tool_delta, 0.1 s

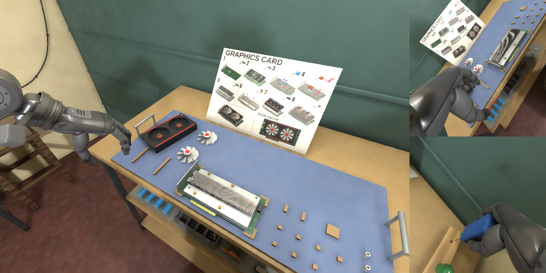R 708 256 326, 0 100 0, 24 0 97, 36, tips 16 21 124, 21 72 125, 4 72 125, -12 68 121, -28 67 109. L -236 334 303, -1 100 0, -85 -1 -53, 58, tips 15 -10 124, 21 -83 126, 4 -83 125, -12 -84 122, -27 -85 109. Base. Camera 516, -1 68 74, 100 2 0

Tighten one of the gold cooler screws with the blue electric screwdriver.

R500500497500500500485t501536487i499479494m500489496r500495499l500500500 L500500500500500500501t500500500i500499500m500500500r500500500l500500500 B500500500
